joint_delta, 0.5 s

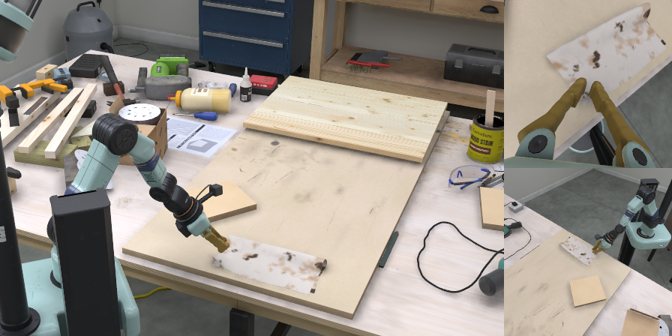R joints 68 24 130 -119 17 -40, 137 -347 68, -3 -60 -80, -100 5 1, 8. Torso joints 728. Camera -1238 141 1077, 81 -33 -48, -37 -93 2

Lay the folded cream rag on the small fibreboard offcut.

R489546422530514473501
